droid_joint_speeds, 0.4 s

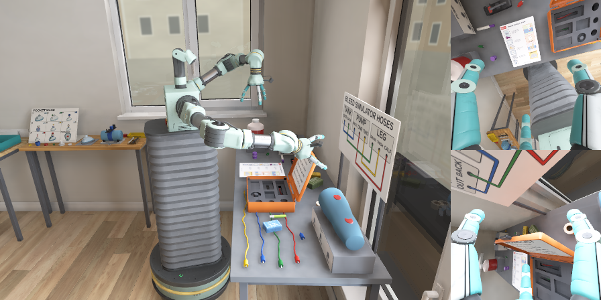R joints 68 84 -78 85 -50 36 -65, 571 -511 312, 79 41 -46, -44 -16 -89, 142, tips 0 -82 147, 71 41 147, -71 41 147. L joints 119 12 -92 88 -101 118 -53, 453 1 470, 0 0 -100, 0 -100 0, 142, tips 0 82 147, 71 -41 147, -71 -41 147. Torso joints 445. Base. Camera -84 -1677 828, 19 92 -35, 98 -21 -3

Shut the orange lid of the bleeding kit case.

[-0.04, -0.04, 0.04, -0.13, 0.12, 0.14, -0.30, 0.00, 0.000, 0.000, 0.000, 0.000, 0.000, 0.000, 0.000, 0.000, 0.000, 0.00, 0.00, 0.00, 0.01, 0.00, 0.00, 0.00, 0.00, 0.000, 0.000, 0.000, 0.000, 0.000, 0.000, 0.000, 0.000, 0.000, 0.000, 0.000, 0.000, 0.000]
